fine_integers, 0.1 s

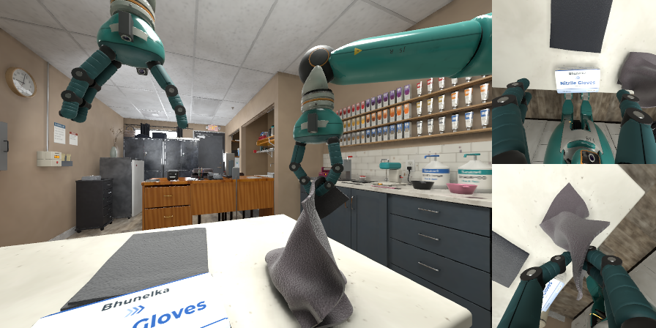R 452 -268 1061, 1 1 -100, -80 -60 -2, 1, tips 0 -10 146, 12 5 147, -12 10 147. L 504 53 1184, 0 0 -100, 0 -100 0, 126, tips 0 75 145, 12 -74 147, -12 -74 147. Head -20 0. Camera 193 -30 1104, 94 -33 0, -33 -94 0
45197,-26754,106069,-27968,13891,-82,57,0,-1020,14617,1151,526,14738,-1152,967,14732,50405,5335,118365,-31379,17,-50,12610,0,7514,14544,1151,-7403,14656,-1151,-7404,14656,-3410,-43

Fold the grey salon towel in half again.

45245,-26680,106383,-28011,14254,-34,0,0,587,13878,1151,-700,14158,-1151,-308,14158,50403,5332,118385,-31384,18,-49,12610,0,7514,14544,1152,-7403,14656,-1151,-7404,14656,-3410,-42
